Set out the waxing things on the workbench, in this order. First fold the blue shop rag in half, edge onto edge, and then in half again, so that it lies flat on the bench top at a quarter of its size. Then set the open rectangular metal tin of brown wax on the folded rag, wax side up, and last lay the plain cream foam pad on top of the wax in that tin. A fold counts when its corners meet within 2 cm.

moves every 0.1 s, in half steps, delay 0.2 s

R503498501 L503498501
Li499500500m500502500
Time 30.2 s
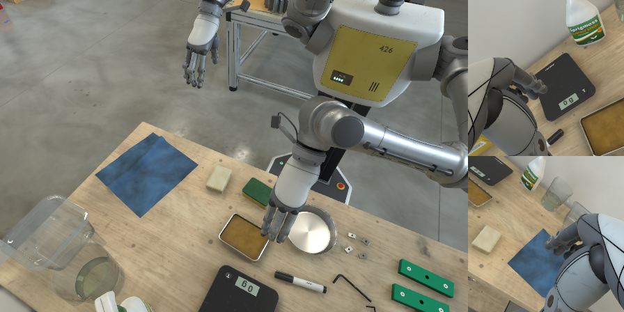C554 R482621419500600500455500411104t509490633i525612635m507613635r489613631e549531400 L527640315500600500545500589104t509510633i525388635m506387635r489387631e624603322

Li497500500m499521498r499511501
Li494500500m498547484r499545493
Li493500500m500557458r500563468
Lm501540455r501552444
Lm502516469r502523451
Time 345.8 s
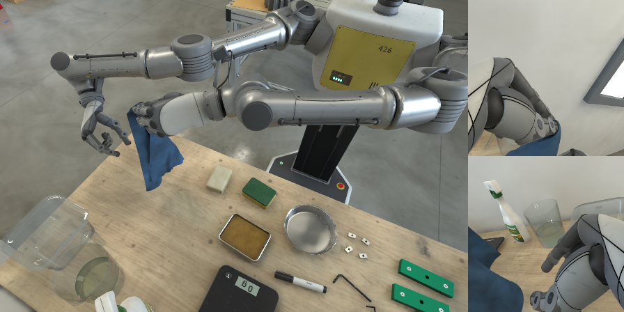C554 R421648367573558464456500410016t515528634i516573635m507547580r489543571e477602408 L453597352421540546556518581000t518454635i518443636m507452568r489453560e594582344

Lt504465482
Lt504465482
Lt504465482
Lt504465482
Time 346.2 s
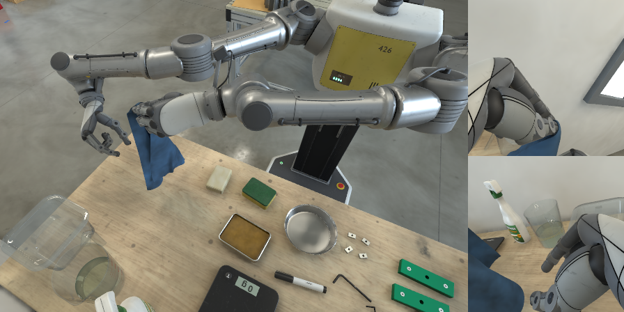C554 R421648367573558464456500410016t515528634i516573635m507547580r489543571e477602408 L453597352421540546556518581000t518454635i518443636m507452568r489453560e594582344

Lt504465482
Lt504465482
Lt504465482
Lt504465482
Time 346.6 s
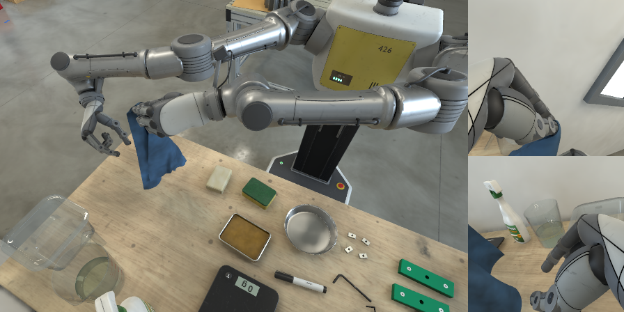C554 R421648367573558464456500410016t515528634i516573635m507547580r489543571e477602408 L453597352421540546556518581000t518454635i518443636m507452568r489453560e594582344

Lt504465482
Lt504465482
Lt504465482
Lt504465482
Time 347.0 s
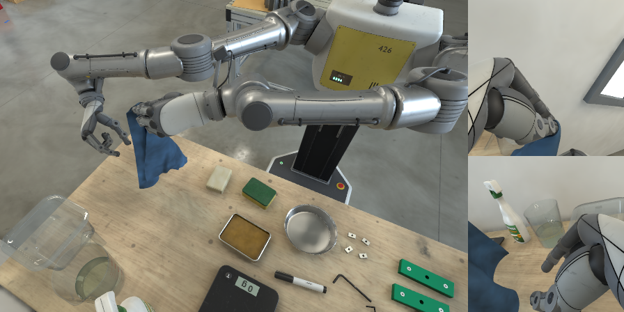C554 R421648367573558464456500410016t515528634i516573635m507547580r489543571e477602408 L453597352421540546556518581000t518454635i518443636m507452568r489453560e594582344

Lt504465482
Lt504465482
Lt504465482
Lt504465482
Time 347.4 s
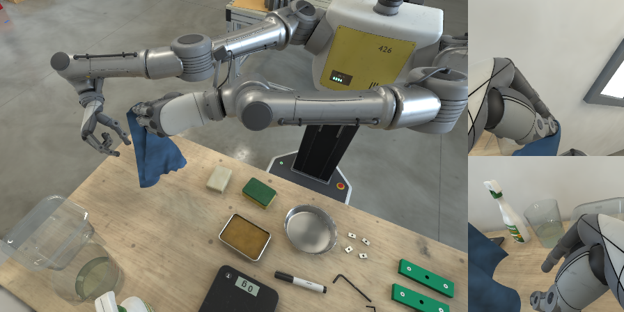C554 R421648367573558464456500410016t515528634i516573635m507547580r489543571e477602408 L453597352421540546556518581000t518454635i518443636m507452568r489453560e594582344

Lt504465482
Lt504465482
Lt504465482
Lt504465482
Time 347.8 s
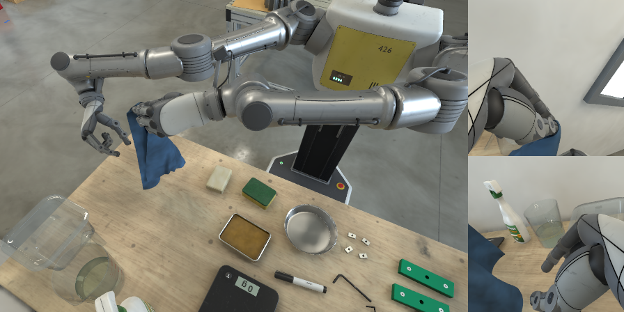C554 R421648367573558464456500410016t515528634i516573635m507547580r489543571e477602408 L453597352421540546556518581000t518454635i518443636m507452568r489453560e594582344

Lt504465482
Lt504465482
Lt504465482
Lt504465482
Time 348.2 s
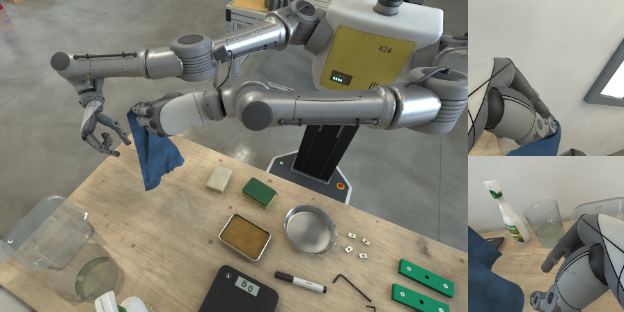C554 R421648367573558464456500410016t515528634i516573635m507547580r489543571e477602408 L453597352421540546556518581000t518454635i518443636m507452568r489453560e594582344

Lt504465482
Lt504465482
Lt504465482
Lt504465482
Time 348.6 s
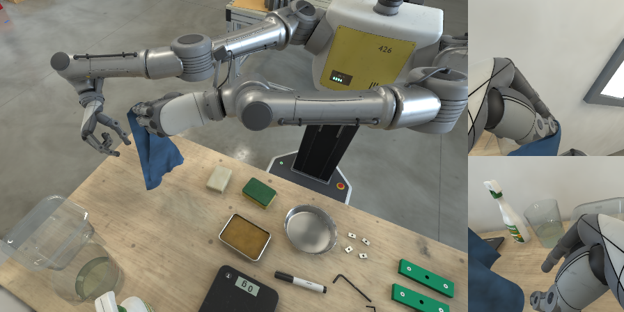C554 R421648367573558464456500410016t515528634i516573635m507547580r489543571e477602408 L453597352421540546556518581000t518454635i518443636m507452568r489453560e594582344

Lt504465482
Lt504465482
Lt504465482
Lt504465482
Lt504465482
Lt504465482
Lt504465482
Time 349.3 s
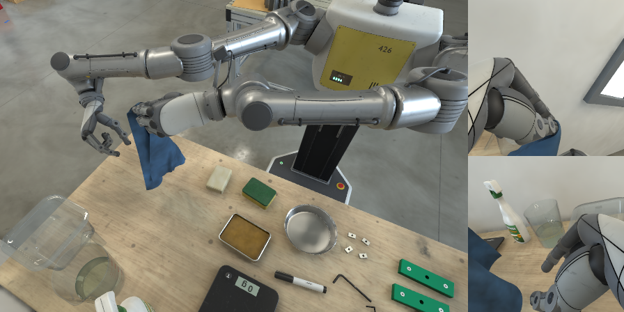C554 R421648367573558464456500410016t515528634i516573635m507547580r489543571e477602408 L453597352421540546556518581000t518454635i518443636m507452568r489453560e594582344

Lt504465482
Lt504465482
Lt504465482
Lt504465482
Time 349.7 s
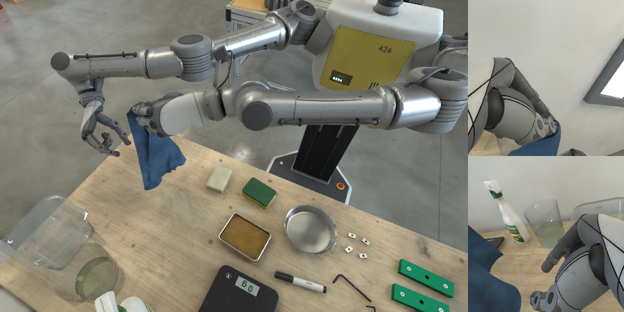C554 R421648367573558464456500410016t515528634i516573635m507547580r489543571e477602408 L453597352421540546556518581000t518454635i518443636m507452568r489453560e594582344

Lt504465482
Lt504465482
Lt504465482
Lt504465482
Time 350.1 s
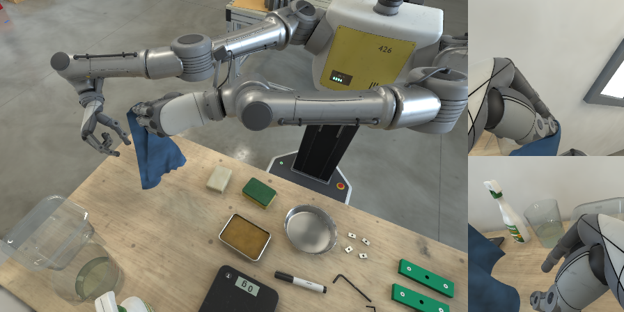C554 R421648367573558464456500410016t515528634i516573635m507547580r489543571e477602408 L453597352421540546556518581000t518454635i518443636m507452568r489453560e594582344

Lt504465482
Lt504465482
Lt504465482
Lt504465482
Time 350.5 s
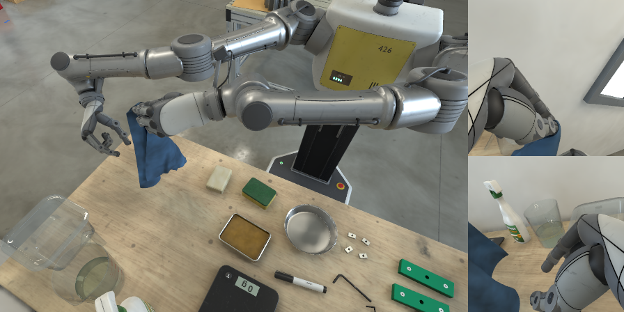C554 R421648367573558464456500410016t515528634i516573635m507547580r489543571e477602408 L453597352421540546556518581000t518454635i518443636m507452568r489453560e594582344

R503498503 Lt504465482
Re497522503 Lt504465482
Re504534498 Lt504465482
Re500536496 Lt504465482
R508496488497498499500 Lt504465482
R510494474496494500500 Lt504465482
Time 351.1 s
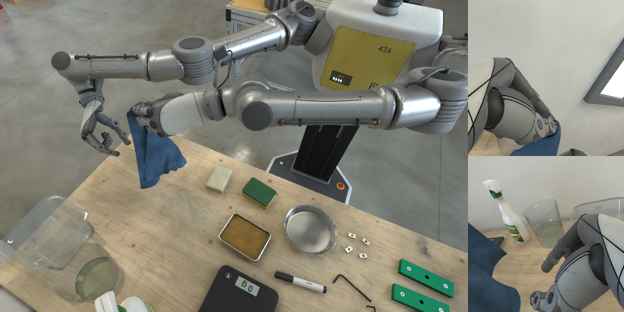C554 R421648367573558464456500410016t515528634i516573635m507547580r489543571e478606406 L453597352421540546556518581000t518454635i518443636m507452568r489453560e594582344

R513492460493490499500 Lt504465482
R514490451493486499500 Lt504465482
R513490453494488501500 Lt504465482
R513490464494492502500 Lt504465482
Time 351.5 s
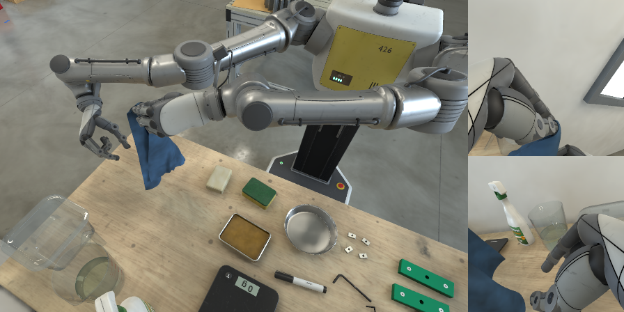C554 R423647361576556466461497408016t515528634i516573635m507547580r489543571e476607409 L453597352421540546556518581000t518454635i518443636m507452568r489453560e594582344

R510490472494494502500 Lt504465482
R509490475496494502500e472508542 Lt504465482
R508486477494494502500e472508547 Lt504465482
R513494479496496500500e480504539 Lt504465482
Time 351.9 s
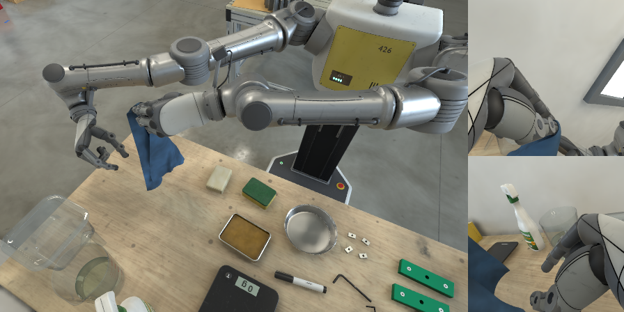C554 R424646353577556470467494406016t515528634i516573635m507547580r489543571e473607413 L453597352421540546556518581000t518454635i518443636m507452568r489453560e594582344

R517504484497498497500e490512517 Lt504465482e493516499
R520502485497498497500 Lt504465482
R522498484496496500500e511528485 Lt504465482e494504501
R521494482496496500500 Lt504465482
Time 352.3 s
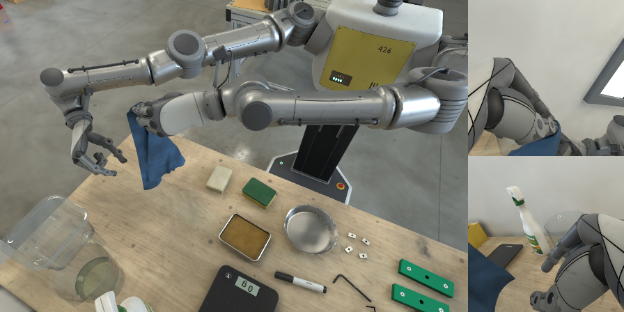C554 R425645348579555472471492404016t515528634i516573635m507547580r489543571e470609419 L453597352421540546556518581000t518454635i518443636m507452568r489453560e594583345

R521490482496494502500e504530494 Lt504465482e491496499
R522498486497494499500e498542510 Lt504465482e494508496
R532502482e506588513 Lt504465482e493504494
R544512486e514628512 Lt504465482
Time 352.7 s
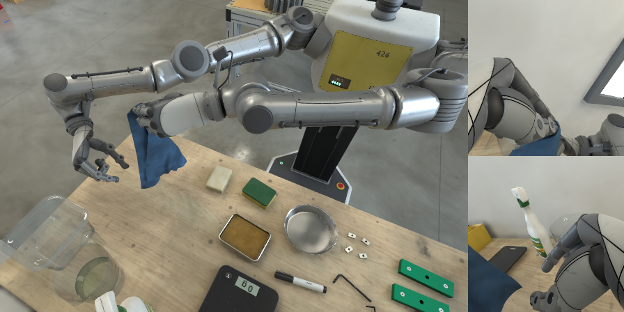C554 R427645344579555473474490404016t515528634i516573635m507547580r489543571e471612417 L453598352421540546556518581000t518454635i518443636m507452568r489453560e594582346

R553514486e522606506 Lt504465482e495514498
R537510495 L508502503t504465482
R527504497 Lt504465482
R515500500 Lt504465482
